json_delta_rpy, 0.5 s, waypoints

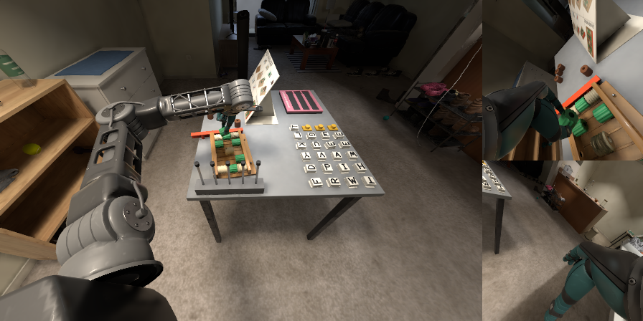R 433 -365 162, 0 0 -100, 100 0 0, 96, tips 15 -12 123, 21 106 124, 4 106 125, -13 107 122. L 387 607 124, -30 4 -95, -18 -98 1, 15, tips 15 -26 124, 16 -68 126, 6 -45 63, -10 -43 56. Base. Head 63 49. Camera 195 69 558, 30 59 -75, 89 -45 0

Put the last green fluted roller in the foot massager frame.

{"right": {"position": {"x": 0.6, "y": -0.1, "z": -0.7}}, "left": {"position": {"x": -11.3, "y": -22.3, "z": 0.0}, "rotation": {"roll": -0.8, "pitch": 5.2, "yaw": -2.3}, "grip": 0.00, "thumb": {"thumb_x": 1.0, "thumb_y": -5.6, "thumb_z": -0.9}, "index": {"index_x": -0.1, "index_y": 6.0, "index_z": -1.1}, "middle": {"middle_x": 0.0, "middle_y": 1.0, "middle_z": 2.1}, "ring": {"ring_x": 0.0, "ring_y": 0.7, "ring_z": 1.6}}, "head": {"pan": -0.1, "tilt": 0.0}}
